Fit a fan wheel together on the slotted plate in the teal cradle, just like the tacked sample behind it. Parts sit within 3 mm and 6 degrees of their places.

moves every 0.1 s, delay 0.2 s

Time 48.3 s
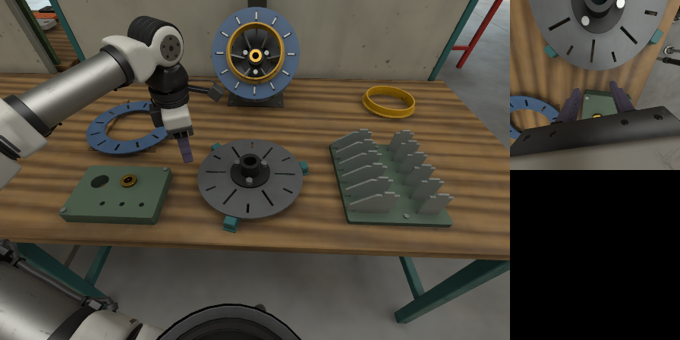C547 R458598353500600500532500405052e414554275

R448506492500503500500
R451513493500503500500
R463521495500503501500
R476527496500502501500
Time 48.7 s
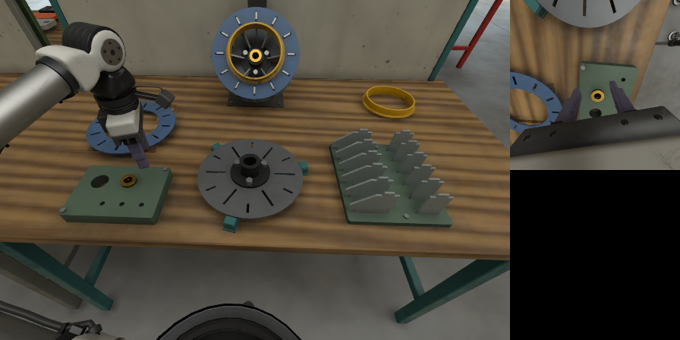C547 R436599349500600500527500404052e409558264

R487527498500502500500
R495522499
R499512500
R500504500
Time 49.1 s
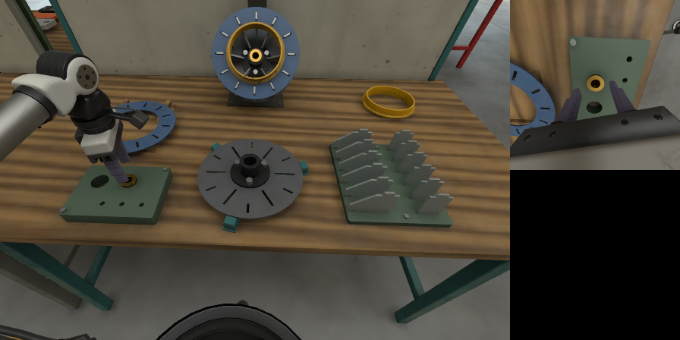C547 R424609347500600500523500403052e407564259

hold
hold
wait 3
R500506499
R500512499
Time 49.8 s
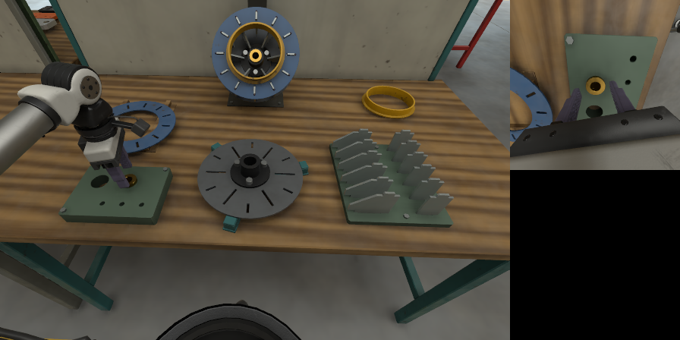C547 R423613347500600500523500403052e407566259

R500513499
R500509500
hold
R500502500
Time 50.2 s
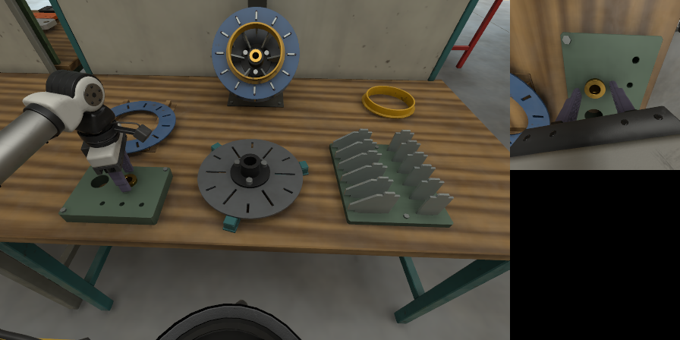C547 R423616347500600500523500403052e407567258

R500500500500500500460
R500500500500500500460
R500500500500500500460
hold
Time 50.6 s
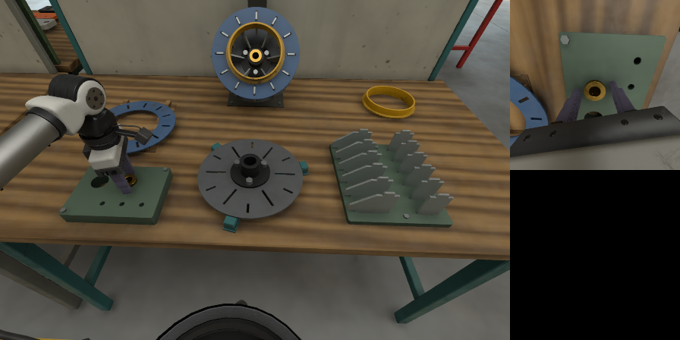C547 R423618347500600500523500403052e407568258

R500500500500500500460
R500500500500500500490
R500500500499500500490
R500500500499500500490
